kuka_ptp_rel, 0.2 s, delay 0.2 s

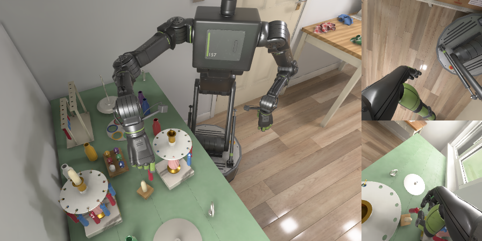R joints 79 35 -66 62 76 -72 -5, 640 -237 984, -12 -6 -99, 87 47 -14, 3, tips 18 33 107, 19 58 108, 7 45 63, -10 43 56, -22 42 51. L joints -32 31 -13 126 15 -103 33, 85 268 698, -78 7 -62, -62 -20 76, 96, tips 15 12 123, 21 -106 124, 4 -106 125, -13 -107 122, -28 -104 102. Torso joints 427. Base. Camera 1026 -65 1630, -68 -10 -73, -13 99 -1

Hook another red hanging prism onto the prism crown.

R: PTP_REL {A1 -0.24, A2 -2.59, A3 -0.92, A4 2.24, A5 0.29, A6 0.83, A7 0.22}
R: GRIP(0.0)
L: PTP_REL {A1 -0.06, A2 0.01, A3 0.01, A4 0.05, A5 -0.01, A6 0.01, A7 0.02}
